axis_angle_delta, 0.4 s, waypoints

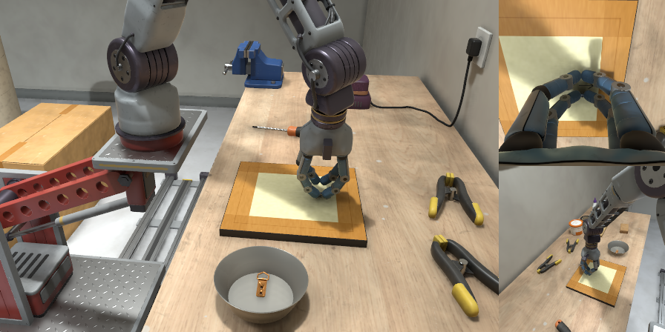R 708 -244 42, 0 18 -98, 100 3 1, 0, tips 18 -8 146, 18 7 146, -18 10 147, -18 -10 147. Camera 659 -970 478, -11 87 -48, 99 12 0

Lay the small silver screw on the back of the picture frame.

position: 0.0 0.1 -0.5; rotation: 0.45 -0.83 0.31 0.2; thumb: 0.0 0.1 0.0; index: 0.0 -0.1 0.0; middle: 0.0 -0.2 -0.1; ring: 0.0 0.3 -0.1
